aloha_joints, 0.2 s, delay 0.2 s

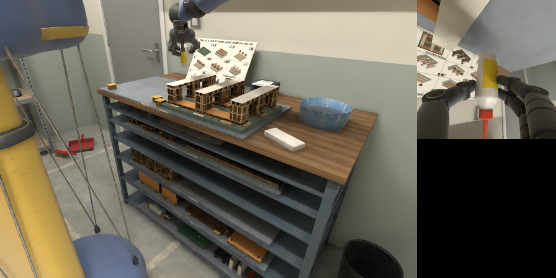R joints 70 78 -105 138 -2 -46 -5, 648 -291 1119, 78 23 -58, -28 96 0, 38, tips 0 -31 176, 15 30 178, -15 29 178. Torso joints 921. Base. Camera -487 -734 1267, 85 24 -46, 28 -96 1
[1.223, 1.354, -1.831, 2.406, -0.037, -0.810, -0.083, 0.25, 0.000, -0.031, 0.176, 0.015, 0.030, 0.178, -0.015, 0.029, 0.178, 0.921, 0.000, 0.000, 0.000]

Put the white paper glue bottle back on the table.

[1.201, 1.517, -1.781, 2.342, -0.052, -0.699, -0.043, 0.15, 0.000, -0.015, 0.171, 0.015, 0.017, 0.174, -0.015, 0.016, 0.175, 0.921, 0.000, 0.000, 0.000]
